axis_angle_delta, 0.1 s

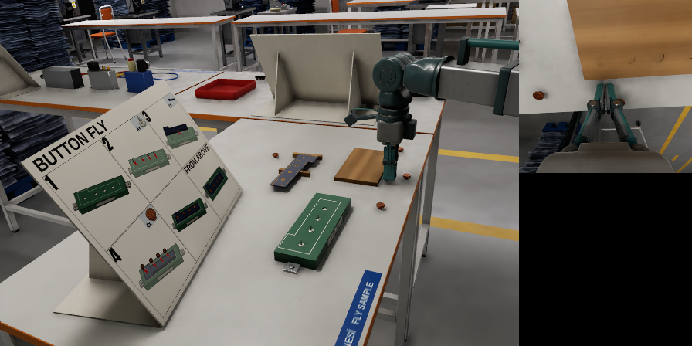R 679 -21 23, 0 0 -100, 28 -96 0, 1. Base. Camera 262 778 468, 65 -62 -44, -71 -70 -8

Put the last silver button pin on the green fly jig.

position: 0.2 1.0 2.6; rotation: -0.15 -0.99 0.00 0.3; gripper: 0.0
